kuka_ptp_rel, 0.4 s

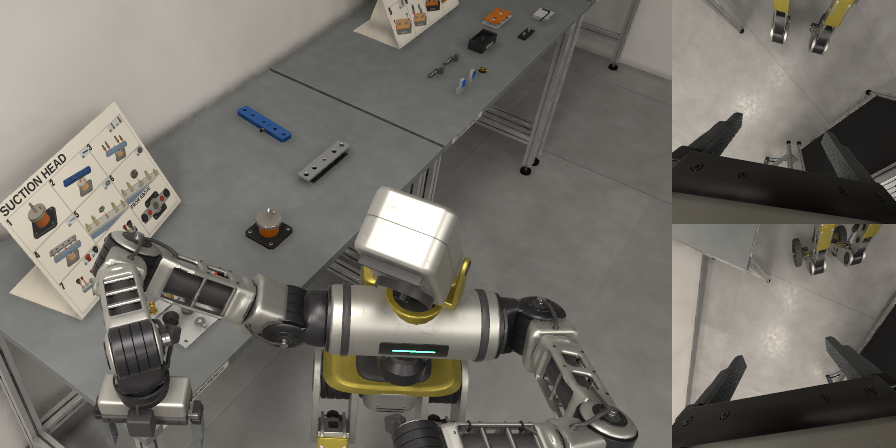R joints -7 121 36 93 -55 112 -158, 336 -388 1180, 0 0 -100, 0 100 0, 110. L joints 110 6 -80 81 108 -105 79, 403 -33 1085, 0 0 -100, 0 100 0, 110. Torso joints 355. Base. Camera 867 -171 2118, -72 2 -69, -2 100 5

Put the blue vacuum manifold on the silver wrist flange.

R: PTP_REL {A1 -0.03, A2 -0.05, A3 -0.03, A4 -0.02, A5 -0.07, A6 -0.01, A7 -0.07}
L: PTP_REL {A1 -0.04, A2 -0.17, A3 -0.03, A4 -0.13, A5 -0.05, A6 0.04, A7 0.01}
SET_base({forward -86.5, left 10.0, turn_left -12.15})
